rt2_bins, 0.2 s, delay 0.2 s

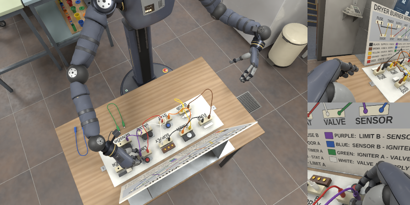R 641 -391 51, -2 68 -73, 100 -3 -6, 8, tips 15 30 124, 15 63 126, 7 44 74, -10 41 66, -22 39 60. L 539 236 139, -16 -79 -59, -96 25 -9, 96, tips 15 12 123, 21 -106 124, 4 -106 125, -13 -107 122, -28 -104 102. Camera 941 -442 1131, -42 20 -89, 51 86 -4

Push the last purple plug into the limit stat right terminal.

0 128 128 128 128 128 128 249 128 132 128 128 123 128 128 128 128 128 128 128 128 128 128 128 128 128 128 128 128 0 128 128 128 128 128 128 128 128 128 128 128 128 128 128 128
